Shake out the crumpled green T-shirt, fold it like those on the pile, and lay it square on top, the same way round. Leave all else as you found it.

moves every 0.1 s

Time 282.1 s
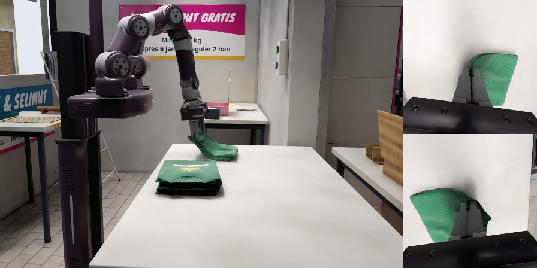C511 R496579640511599499401511512004e470457625 L502580677523597498595478479006e470456680

R506480499500500499500 L505482499500500502500
R505481498 L505482499501500502500
R505481498499500499500 L505481499500500502500
R505482499 L505482499500500502500
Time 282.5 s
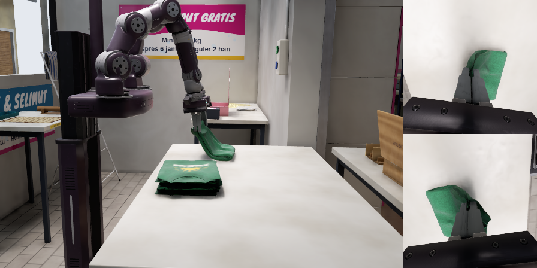C511 R499571640512599499401512512004e467451622 L505573677520598499596480479006e467450680

R504485499500500499500 L504485499500500502500
R503490499 L502489499
R501494499 L501494499
hold
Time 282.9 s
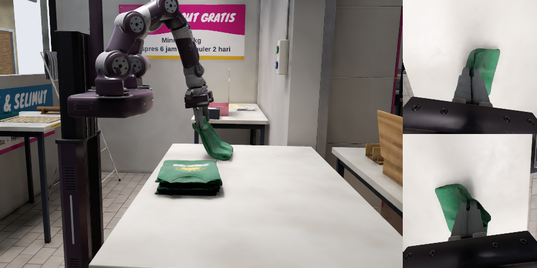C511 R501566640513599499402513512004e466448620 L507567677518598498596482479006e465448680

hold
hold
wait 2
R499495500 L499494499501501501500
R499489500500501500500 L500488499501501502500
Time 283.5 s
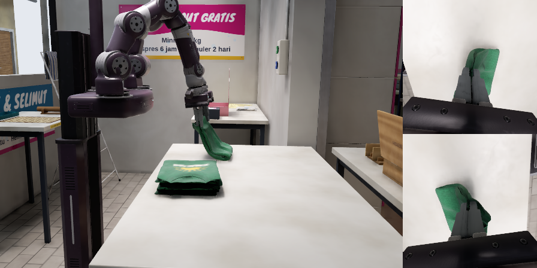C511 R501565640513599499402513512004e465448620 L507567677517598499596483478006e465447680

R499481500500501501500 L501481499501501502500
R499477500501502502500 L502476499500501503500
R499475500 L503474500500502503500
R500475500500502502500 L503474500501502504500
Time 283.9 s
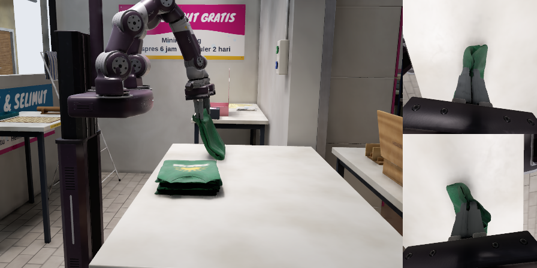C511 R501558640512599500402512514004e462443616 L508559677514599499596486477006e461442680

R499476500500502502500 L502476500501502504500
R499478500500502502500 L502478500501502503490
R499482501500503501500 L501481501501503502500
R499484502500504501500 L499483502501504502500
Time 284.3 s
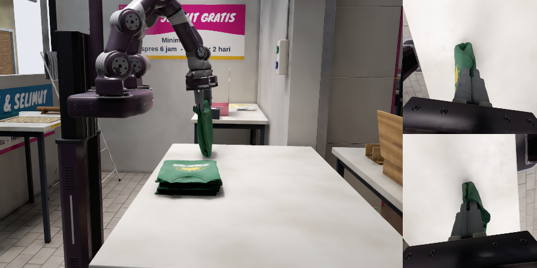C511 R501547640509600499402509517004e458439614 L509548677509600500596491473005e457439681

R497486504500505501500 L498486504500505502500
R495487506500506500500 L497487505500506501500
R492488508500506500500e495498500 L496488507500506500500e494492503
R490488509500506500500 L495488508500506500500e493492503
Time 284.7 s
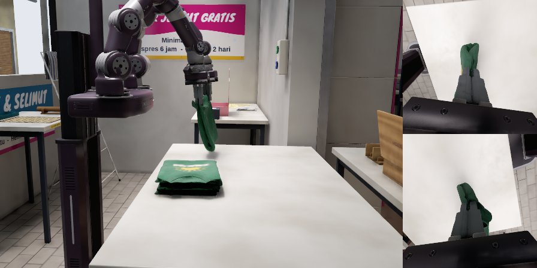C511 R500542643509600499404509525004e455437613 L509543679508600499593492465005e454436682

R488489512500506500500e495498501 L494489510500506501500e495492504
R487490514500506501500e495500502 L493489511501506501500e494492504
R486490516500506501500e491498505 L492490512501506500500e492494504
R484490517500506500500e492497504 L492491513501506500500e490496504
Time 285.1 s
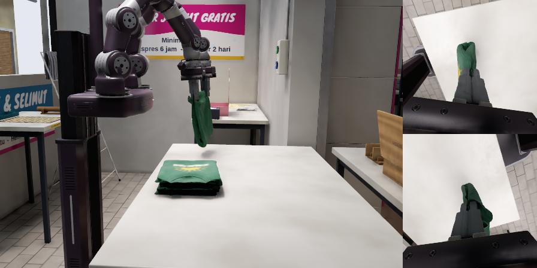C511 R495538649508600498406508533004e451436614 L506539684508600498590492457005e451433683

R483491517500506500500e492497506 L491491514500506501500
R482491518500506500500 L490491515500506501500
R482492519500506501500 L490491515501506500500
R481492521501506501500 L490491516501506500500
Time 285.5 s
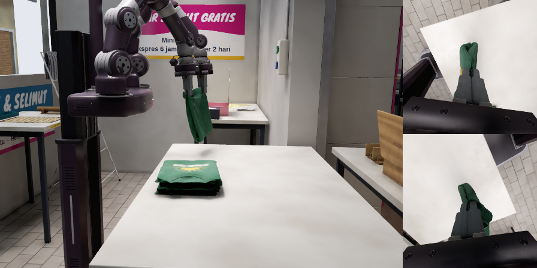C511 R489535655508600496409509540004e448435617 L503536690507600497587492451005e447431685

R481492521501506501500 L490491516501506501500
R481492520500506500500 L490492516500506501500
R481492520500506500500 L490492516500506501500
R481492521500506501500 L490492516501506501500
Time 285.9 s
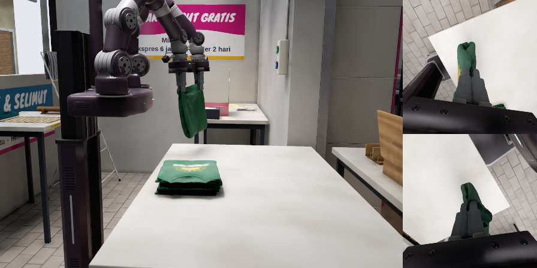C511 R480531666508600496413509549004e444435621 L499532698506600496582492443005e443430686

R481492521501506501500 L490492516501506501500
R482492519501506501500 L490492515501506500500
R483492518500506500500 L491491514501506500500
R483492518500506500500 L491491513501506501500
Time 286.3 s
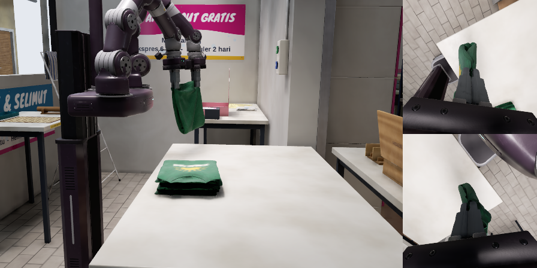C511 R472528675506600495418508556004e442436625 L495529704506600496576493436005e440429687

R486493514501505500500 L493492511500505501500
R491496509 L495494507500504501500
R495498503501502500500 L498496503
hold
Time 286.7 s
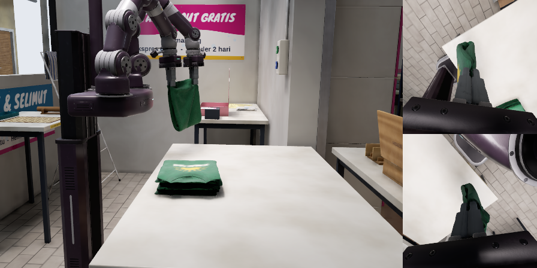C511 R468526679506600496420508560004e440436626 L493527708505600495573493432005e438429687

hold
hold
R500499499
hold
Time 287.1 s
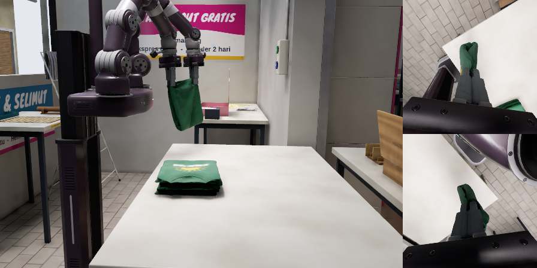C511 R468526679506600496421508560004e440436626 L493526708504600496573494432005e439429687

hold
hold
hold
Re500499500
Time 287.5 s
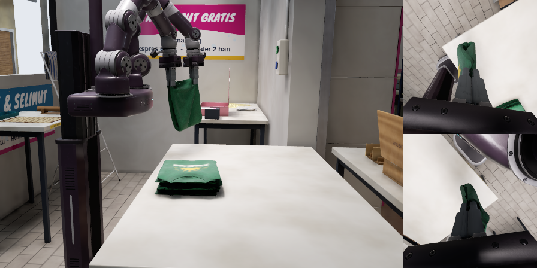C511 R468526679506600496421508560004e440436626 L493527708504600496573494432005e439429687

Re500499500 B500499496
Re500499500 B501496487
B502492476
L500499497 B503489466
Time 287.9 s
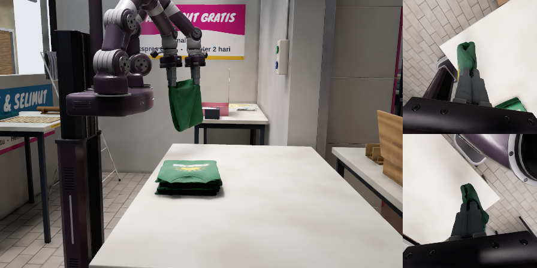C511 R470526676506600495423508563004e440436624 L496527704504600495570493429005e441429684

B504485456
B504482446
B504480439
B505478432
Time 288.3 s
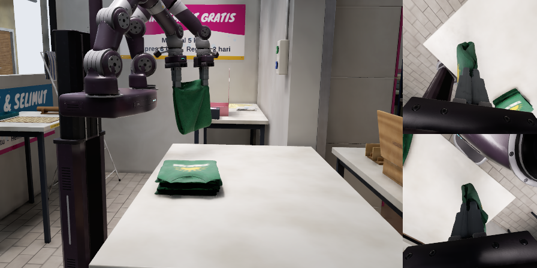C511 R476526659505600495433507574004e439436612 L506527683503600495559494419005e449429672

B505476426
B505474421
B506473418
B506473418
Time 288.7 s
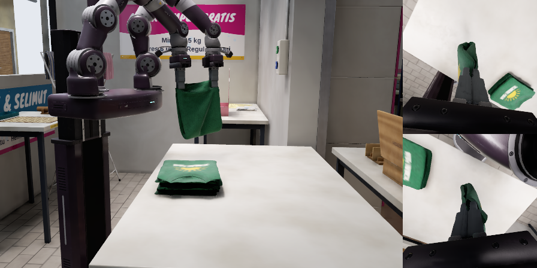C511 R481526633504600494452507587004e434436596 L515527649502600494539494408005e457429652

B505473419
B505473419
B506475423
B505477428
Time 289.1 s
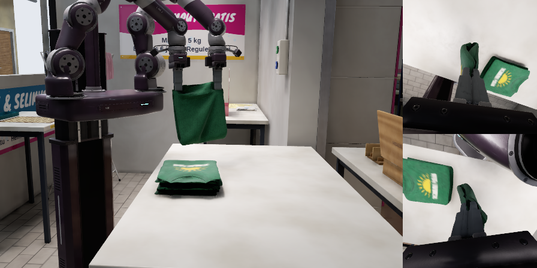C511 R479526605503600493473507596004e425436581 L517527613501600494517494402005e461429630

B505478434
B504480440
B504484449
B503487460
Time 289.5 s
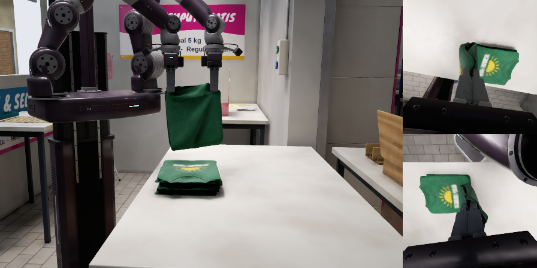C511 R474526585501600493491507599004e416436571 L512527587500600494499494400005e460429613

B503490470
B502494480
hold
hold
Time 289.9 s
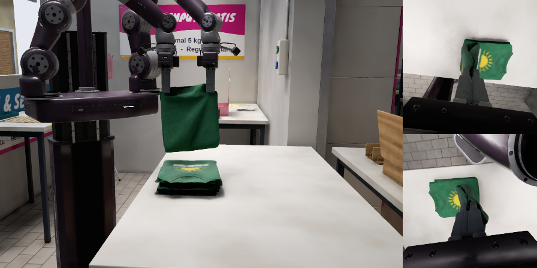C511 R471526578501600493497507600004e413436567 L509527577499600494493494400005e459429606

hold
hold
hold
hold
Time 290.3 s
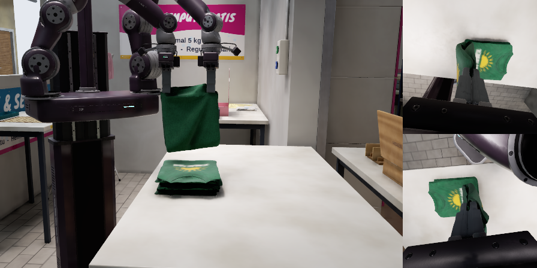C511 R472526579501600492497508600004e413436567 L510527578499600494493494400005e459429607

hold
hold
hold
hold
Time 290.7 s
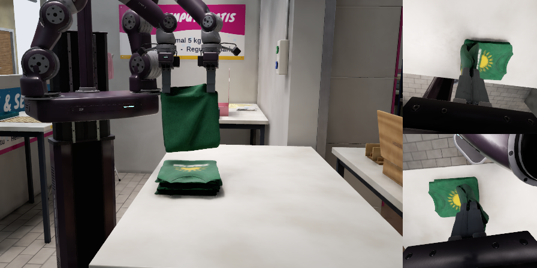C511 R472526579501600492497508600004e413436567 L510527578499600494493494400005e459429607

hold
hold
hold
hold
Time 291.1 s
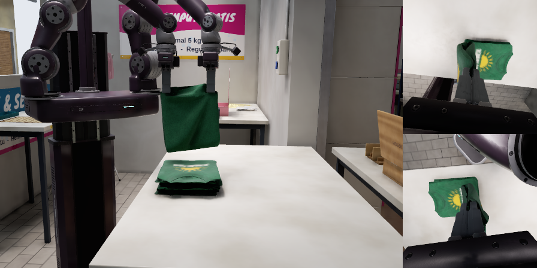C511 R471526579501600493497508600004e413436567 L509527578499600494493494400005e459429607

hold
hold
hold
R499501501 L499502501
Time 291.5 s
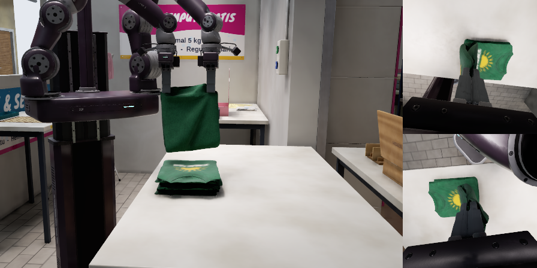C511 R471526579501600492497508600004e413436567 L510527578499600494493494400005e459429607

R500503502501500500500 L500506503
R500506503e502502500 L501510505501499500500e508498497
R501508504502500500500e504504501 L501512506e511498496
R501508504502499500500e505504501 L501513505501500499500e511499495
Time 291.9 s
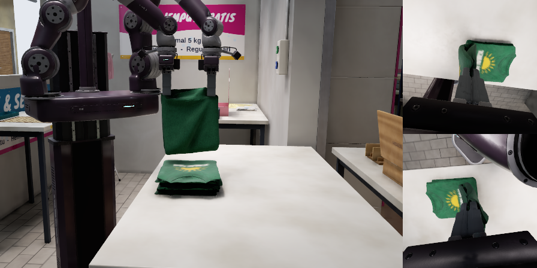C511 R472528580501600493497507600004e414437568 L510530580499600495494494400005e462428606

R501508503502499500500e505504501 L501513504502500499500e510500495
R500509502502500500500e506503500 L500512503
R500509501503500500500 L499512501502500499500
R499509498503500500500 L499511498502500499500
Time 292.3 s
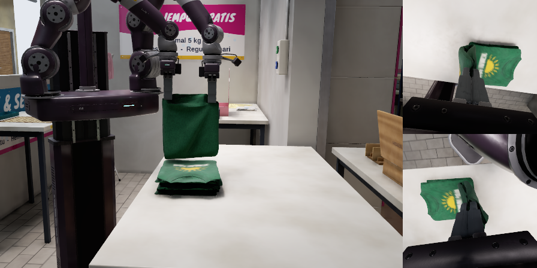C511 R473532581500600496496504600004e416438568 L511536581500600496495496400005e466429603

R499510494503500500500 L499511495503500499500
R499511491503500500500 L499510492503500500500
R498511489503499500500 L499510489503499500500
R498511488504500500500 L500510488503499500500
